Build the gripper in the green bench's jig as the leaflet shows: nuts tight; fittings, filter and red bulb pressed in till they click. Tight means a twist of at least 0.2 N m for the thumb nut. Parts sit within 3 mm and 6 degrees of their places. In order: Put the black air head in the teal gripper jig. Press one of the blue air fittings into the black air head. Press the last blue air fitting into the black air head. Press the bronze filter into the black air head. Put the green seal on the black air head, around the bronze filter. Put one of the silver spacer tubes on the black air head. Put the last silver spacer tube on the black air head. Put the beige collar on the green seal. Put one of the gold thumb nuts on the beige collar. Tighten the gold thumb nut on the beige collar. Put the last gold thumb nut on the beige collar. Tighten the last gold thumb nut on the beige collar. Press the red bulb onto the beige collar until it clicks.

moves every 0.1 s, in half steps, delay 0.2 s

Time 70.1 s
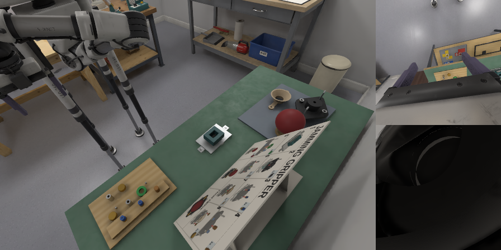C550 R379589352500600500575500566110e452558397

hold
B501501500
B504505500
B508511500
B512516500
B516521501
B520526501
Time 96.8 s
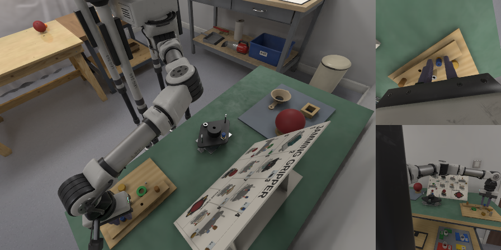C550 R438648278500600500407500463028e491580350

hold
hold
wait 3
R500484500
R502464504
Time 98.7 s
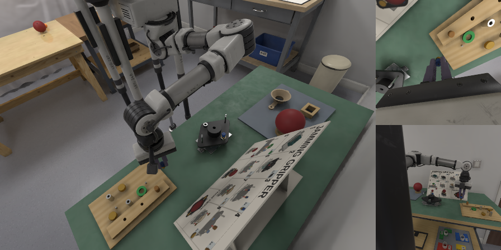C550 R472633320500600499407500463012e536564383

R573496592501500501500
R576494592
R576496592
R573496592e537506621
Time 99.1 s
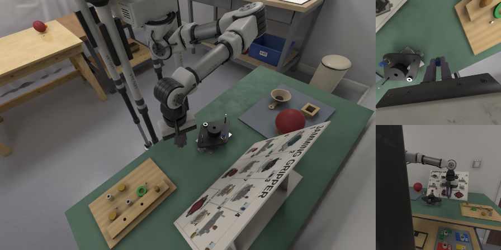C550 R488632339500600499407500463012e547562405

R572500590
R567506583
R551514562
R531516537
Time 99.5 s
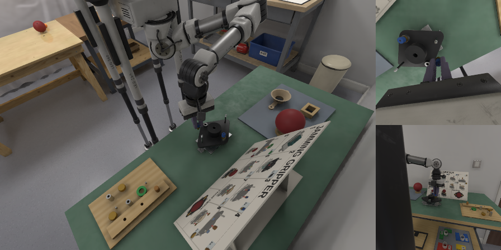C550 R502632358500600499407500463012e554563431

R515512517
hold
hold
hold
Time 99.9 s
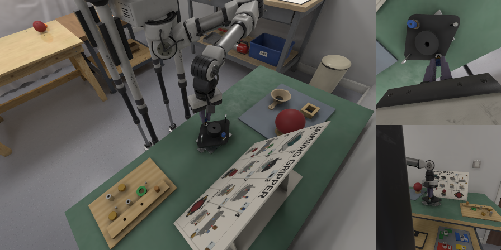C550 R507635363500600500407500463012e554565438

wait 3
R500502500
R500506500
R499512499
R499518499
R500518500
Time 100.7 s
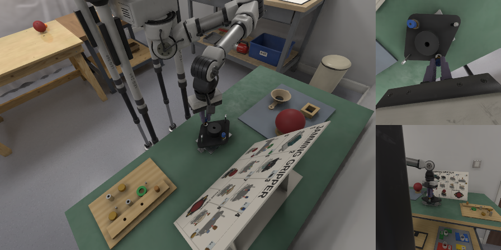C550 R506636363500600500407500463012e554565438

R500514500
R500516500
R500514500
R500510500
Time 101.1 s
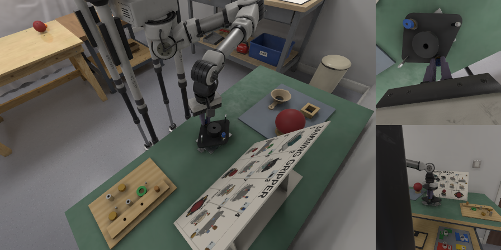C550 R506639363500600500407500463012e555566437

R500508500
R500500500
R500492500
hold
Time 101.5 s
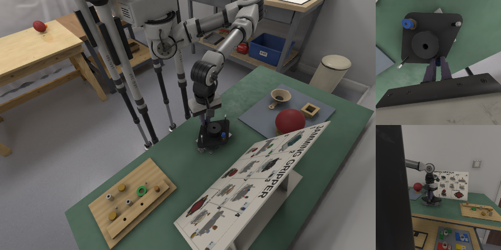C550 R506639363500600500407500463012e555566437

R500492500
hold
hold
hold
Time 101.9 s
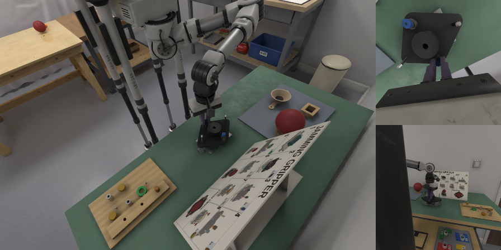C550 R506639363500600500407500463012e555566437

R500502500499500499514
R500506500500500500510
R500506500
R500502500
hold
